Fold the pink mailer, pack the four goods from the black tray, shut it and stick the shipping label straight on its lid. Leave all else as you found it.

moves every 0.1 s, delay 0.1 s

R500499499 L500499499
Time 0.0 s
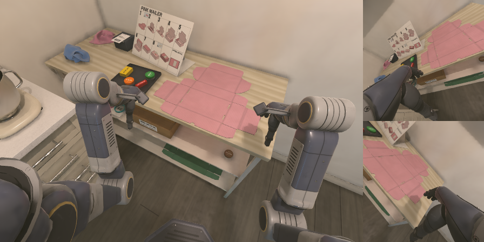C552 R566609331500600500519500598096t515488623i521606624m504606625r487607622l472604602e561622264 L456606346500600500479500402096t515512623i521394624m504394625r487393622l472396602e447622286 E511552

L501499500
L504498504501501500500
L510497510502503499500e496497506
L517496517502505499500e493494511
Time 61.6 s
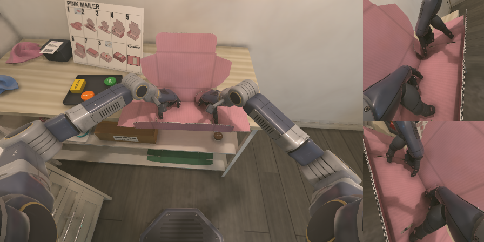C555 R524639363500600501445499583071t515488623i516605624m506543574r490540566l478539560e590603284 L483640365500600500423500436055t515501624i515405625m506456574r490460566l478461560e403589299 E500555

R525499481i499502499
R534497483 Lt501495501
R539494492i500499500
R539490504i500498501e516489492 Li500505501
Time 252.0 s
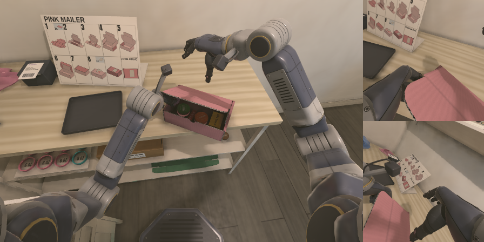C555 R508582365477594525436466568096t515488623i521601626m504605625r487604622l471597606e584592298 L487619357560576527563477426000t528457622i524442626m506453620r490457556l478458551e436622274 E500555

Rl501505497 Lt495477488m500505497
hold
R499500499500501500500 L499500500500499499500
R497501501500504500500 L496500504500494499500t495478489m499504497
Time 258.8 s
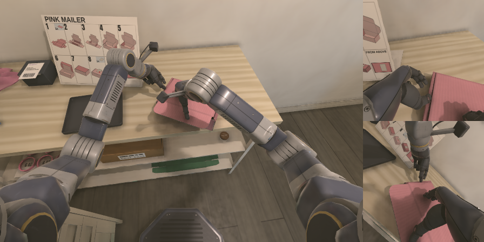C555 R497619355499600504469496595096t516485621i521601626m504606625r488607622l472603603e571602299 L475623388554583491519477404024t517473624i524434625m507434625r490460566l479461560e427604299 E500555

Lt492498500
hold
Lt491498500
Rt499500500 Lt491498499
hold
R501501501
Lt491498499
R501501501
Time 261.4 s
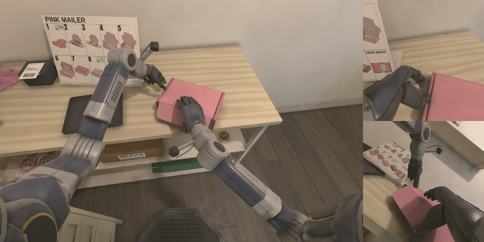C555 R498628350481577561477436573096t515481619i521606624m504606625r488607622l472604603e573624251 L475623388554584491519478404023t515472624i524434625m507434625r490460566l479461560e428604300 E500555

Rt497503501
hold
R502498503
R503490505
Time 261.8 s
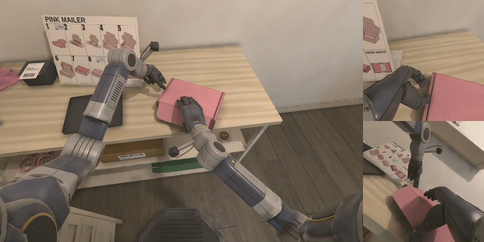C555 R498628350480577561477436573096t515482619i521606624m504606625r488607622l472604603e573624251 L475623388554584491519478404023t515473624i524434625m507434625r490460566l479461560e428604300 E500555

R505483508
R507481511t496504502
R507482514
R507483516499500499500t497505502
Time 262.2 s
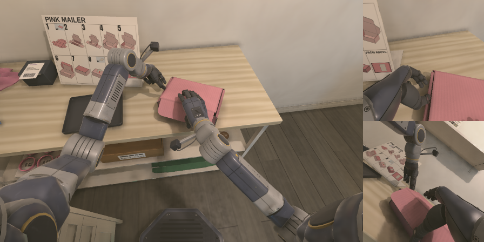C555 R500621353481577561477436573096t514480619i521606624m504606625r488607622l472604603e572624254 L475623388554584491519478404023t513472624i524434625m507434625r490460566l479461560e428604300 E500555

R507484517498500499500
R506485518496500498500 Lt494500500
R505488519494500498500t500504501 Lt501501501
R505492518494499498500 L500498499t507501501
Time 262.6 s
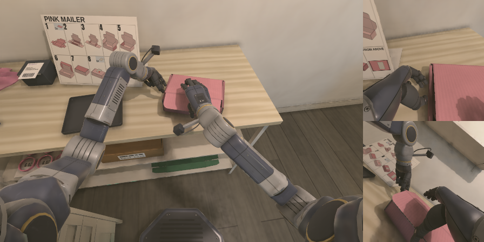C555 R502615360483581556476441577096t512482619i521606624m504606625r488607622l472604603e576620266 L476626387553584490519477405023t507472623i524434625m507434625r490460566l479461560e428605298 E500555

R505496515495499498500t501502501 Lt508500501
R503498508497500499500
Rt501501501 Lt504500500
hold
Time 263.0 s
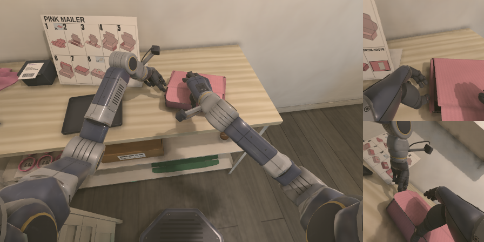C555 R504613365484585550474447581096t513484620i521606624m504606625r488607622l472604603e579614277 L475626387553584491519478404023t514472624i524434625m507434625r490460566l479461560e428605297 E500555

Rt501500500 Lt503501500
Rt501500500
Rt502500500
R500500498t501501501
Lt502502500
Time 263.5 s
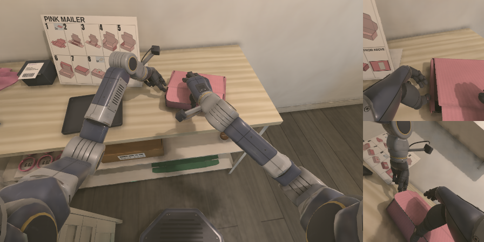C555 R504613365484585551474447581096t514484620i521606624m504606625r488607622l472604603e579614277 L475626387553584491519478404023t515472624i524434625m507434625r490460566l479461560e428605297 E500555

R500500498t500502502
Rt500503502
hold
Lt501501501
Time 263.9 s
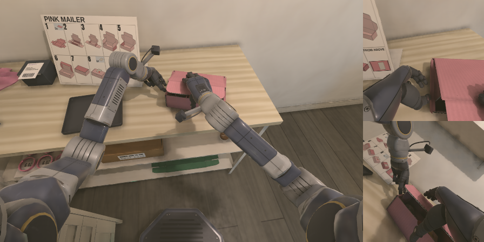C555 R504613365484585551474447581096t515486622i521606624m504606625r488607622l472604603e579614276 L475626387553584491519478404024t516473624i524434625m507434625r490460566l479461560e428605297 E500555

R499499498 L500499498 B501500499
R499499497 L499499496 B502501498
R498500496500499500500 L497500495500499500500 B503502496
R497500495500498500500 L496500494500498500500 B504503494
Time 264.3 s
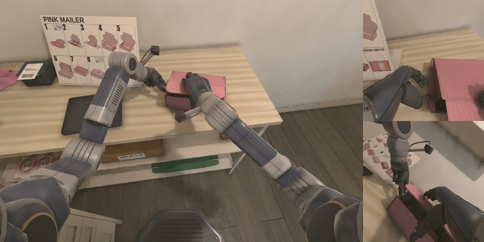C555 R503613364484585551474447581096t515488623i521606624m504606625r488607622l472604603e579614276 L475625386553584491520478404024t516473625i524434625m507434625r490460566l479461560e427606297 E500555

R496500493500498500500 L495500492500498500500 B506504492
R496500492500498500500 L494500490500498500500 B507505490
R495500492500498500500e502499500 L493500489500498500500 B508506488
R495499490500498500500 L492500487500498500500t499500500 B510507487
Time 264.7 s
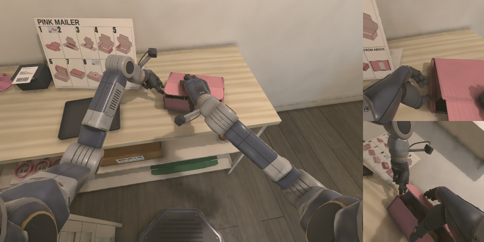C555 R501614361482585550472447580096t515488623i521606624m504606625r488607622l472604603e579615275 L473626383553584493523478405024t516473625i524434625m507434625r490460566l479461560e427608293 E500555

R494499489500497500500 L492500486500497500500 B511507486
R494500489500497500500 L491500485500497500500 B511507485
R494500488500497500500 L491499484500497500500 B512508483
R493499486500496500500 L491499483500497500500 B513509482
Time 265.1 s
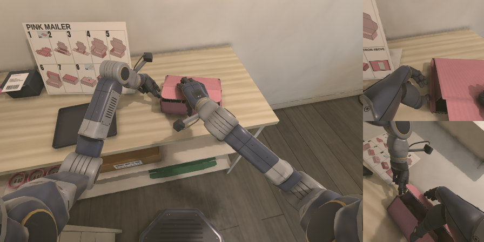C555 R499613357480585550468447578096t515488623i521606624m504606625r488607622l472604603e579615274 L469626377554584496527478406024t515473625i524434625m507434625r490460566l479461560e425612287 E500555

R493500486500496500500 L491500483500497500500 B513509482
R493500486500497500500 L490500482499496500500 B513509482
R494499486500497500500 L491499481500496500500 B514509482
R494500486500496500500 L491499481500497500500 B514509482
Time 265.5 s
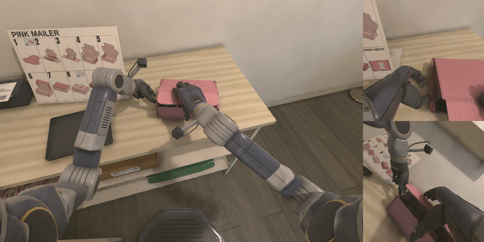C555 R496613351478585548464447577096t515488623i521606624m504606625r488607622l472604603e579617271 L465626370554584499532478408024t515473625i524434625m507434625r490460566l479461560e425616281 E500555

R494500486500496500500e504499499 L492500482500497500500 B513508482
R494500486500496500500e504499499 L492500482500497500500 B513508482
R495499486500497500500e502500497 L493499482500497500500 B513508482
R495499487500497500500e501500497 L494499484499497500500 B512508483
